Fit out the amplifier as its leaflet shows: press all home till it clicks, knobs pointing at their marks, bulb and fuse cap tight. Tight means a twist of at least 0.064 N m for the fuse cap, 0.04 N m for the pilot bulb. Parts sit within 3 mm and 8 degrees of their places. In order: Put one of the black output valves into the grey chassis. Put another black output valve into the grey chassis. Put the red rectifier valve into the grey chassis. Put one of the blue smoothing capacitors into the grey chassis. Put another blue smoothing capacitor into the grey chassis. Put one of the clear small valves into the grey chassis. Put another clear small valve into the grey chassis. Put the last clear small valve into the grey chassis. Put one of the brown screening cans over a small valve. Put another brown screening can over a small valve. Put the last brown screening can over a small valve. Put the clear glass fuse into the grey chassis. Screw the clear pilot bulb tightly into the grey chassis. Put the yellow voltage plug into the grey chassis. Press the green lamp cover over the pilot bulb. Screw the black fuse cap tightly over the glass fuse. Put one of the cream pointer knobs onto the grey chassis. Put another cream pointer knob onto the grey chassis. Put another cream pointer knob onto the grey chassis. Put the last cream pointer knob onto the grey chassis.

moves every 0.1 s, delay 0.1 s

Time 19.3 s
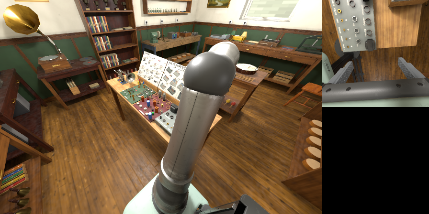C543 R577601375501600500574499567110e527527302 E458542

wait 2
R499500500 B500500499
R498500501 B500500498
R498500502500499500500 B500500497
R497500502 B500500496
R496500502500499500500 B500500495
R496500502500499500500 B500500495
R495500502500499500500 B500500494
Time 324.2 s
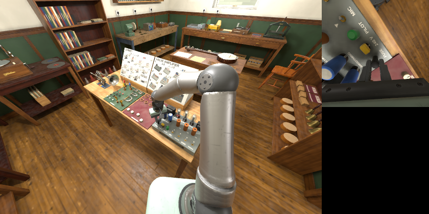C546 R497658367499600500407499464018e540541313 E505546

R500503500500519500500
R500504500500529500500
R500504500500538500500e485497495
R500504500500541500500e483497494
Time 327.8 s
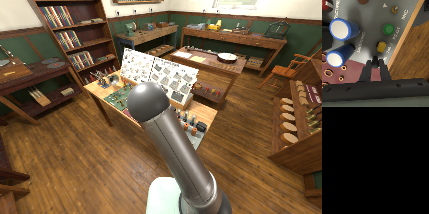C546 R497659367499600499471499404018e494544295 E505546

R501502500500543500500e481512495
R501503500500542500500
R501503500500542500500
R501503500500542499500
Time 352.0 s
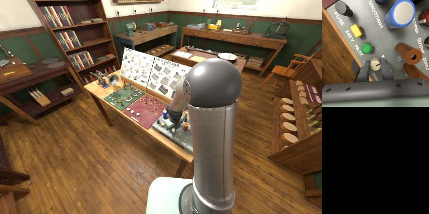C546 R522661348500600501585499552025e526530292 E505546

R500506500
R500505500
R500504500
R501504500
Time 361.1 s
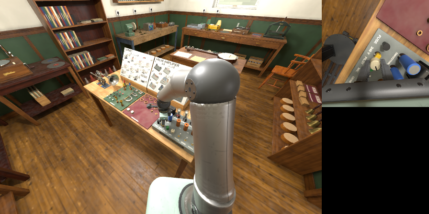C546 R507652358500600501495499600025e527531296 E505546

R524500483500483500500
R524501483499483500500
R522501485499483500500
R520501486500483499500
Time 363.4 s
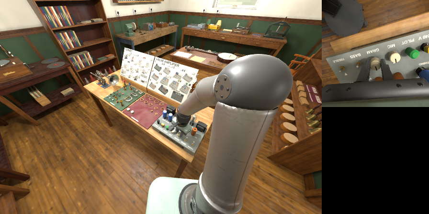C546 R532660340499600501433499574025e539527288 E505546

R500505500
R500505500
R500505500
R500505500
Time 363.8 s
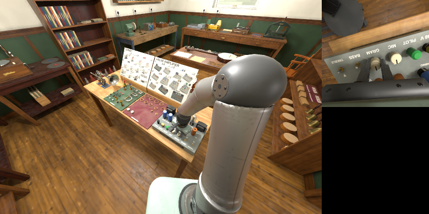C546 R532661340499600501433499574025e539527290 E505546

R500505500
R500504500
R500505500
R500506500
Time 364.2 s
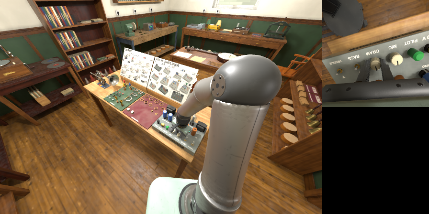C546 R532663340499600501433499574025e539528292 E505546

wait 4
R500505500
R500504500
R500503499
R500501499
R500500500
R500499500
R500498500
hold
hold
R500498500500500500515
R500498500500500500510
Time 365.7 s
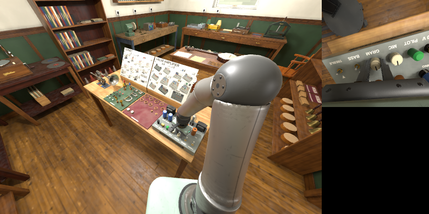C546 R532663340499600501433499574025e539528291 E505546

hold
hold
R500499500
R500496500
R498491501
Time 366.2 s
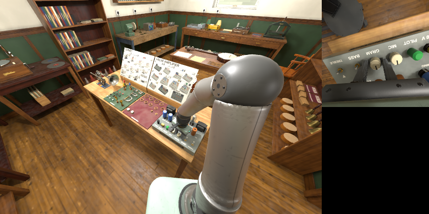C546 R532662340499600501433499574035e539528291 E505546

R495486503500502501500
R489482507500505501500
R482481511499507501500
R475485516499509502500
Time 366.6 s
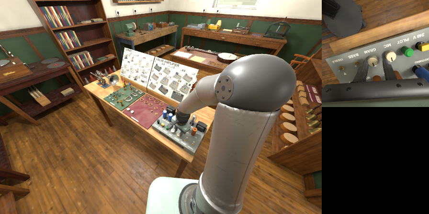C546 R529656342499600501436498576035e539526286 E505546

R469490521500511503500
R465494523500512503500
R464497524500512503500
R464499525500512503500
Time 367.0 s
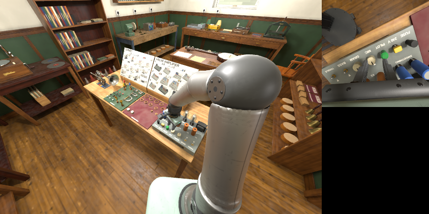C546 R516651350495600501449497586035e536527289 E505546

R464501526500513503500
R464501526500512503500
R465500527500512503500
R465500527500512503500
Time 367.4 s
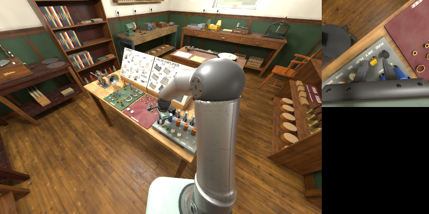C546 R500651362491600502466496594035e530532298 E505546

R464502526500512503500
R463503526500513503500
R462504525500513503500e477517516
R462505524500513503500
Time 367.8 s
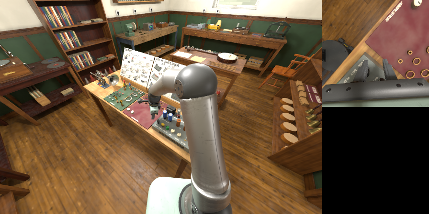C546 R484652374488599503485495599035e522539306 E505546

R463506525500513503500
R465507526500514503500
R464507525500514503500
R464506524500513503500
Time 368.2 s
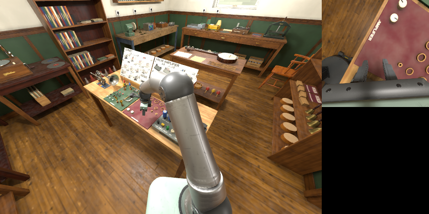C546 R467654385484599505506496600035e512548313 E505546

R465506524501513503500
R465507525501514504500
R463508524500514504500
R463509525500513503500
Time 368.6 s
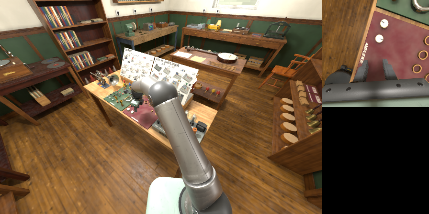C546 R451657396481598509527497596035e502560320 E505546

R464509524500512503500
R468512522500512503500
R473516519501510502500
R480520514501507502500
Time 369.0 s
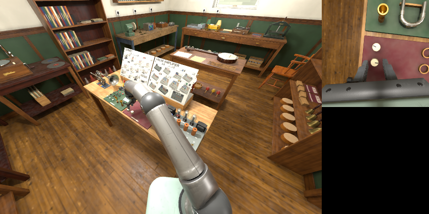C546 R436661406479597512545499589035e493577325 E505546

R487523509500504502500
R493522505501502501500
R496519502501501500500
R498513500
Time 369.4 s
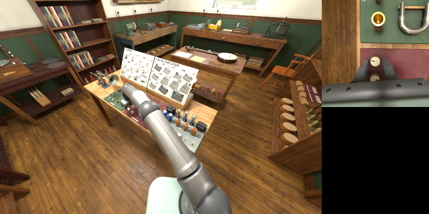C546 R429671410479597514552499586035e489590328 E505546

R500509500
R501504500
R501502500
hold
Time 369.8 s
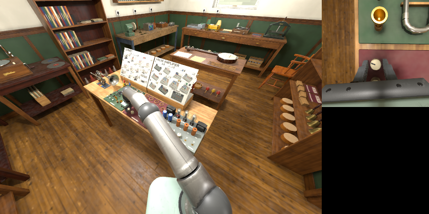C546 R429675410479597514552499585035e489593329 E505546

hold
R500500500500500500492
hold
hold
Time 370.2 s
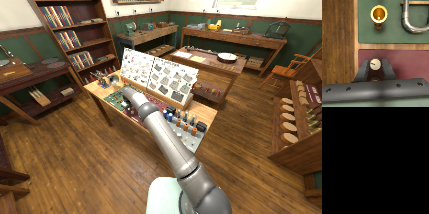C546 R429675410479597514552499585027e489593329 E505546

R501500500500500500492
hold
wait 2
R500499500500500500492
hold
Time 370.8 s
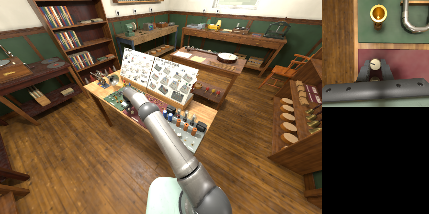C546 R429676410479597514552499585025e489592329 E505546

R500500500
hold
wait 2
R500497500
R500494500
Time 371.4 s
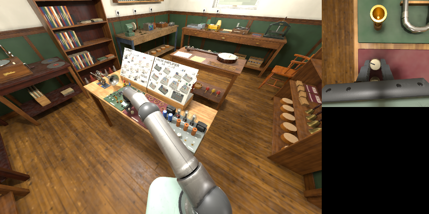C546 R429675410479597514552499585025e489592329 E505546

R502488500500503500500
R504483498500506500500
R508479495500509500500
R513478492500513500500
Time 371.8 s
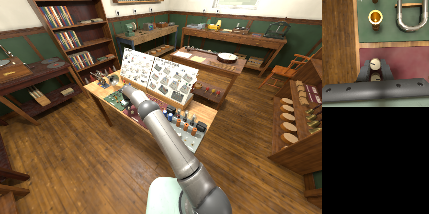C546 R431669410479597516557499582025e489588328 E505546

R519480487500516499500e499462480
R523485483500517499500e498462477
R526489480500518500500
R530492479499518500500
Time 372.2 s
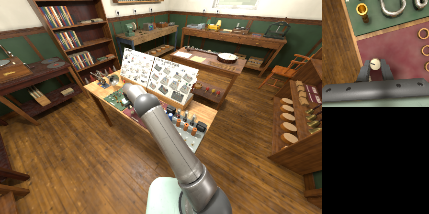C546 R440662404484597521576499565025e489572320 E505546

R531493479499518499500
R531494479500518499500
R531494478500517500500
R532493478500517500500
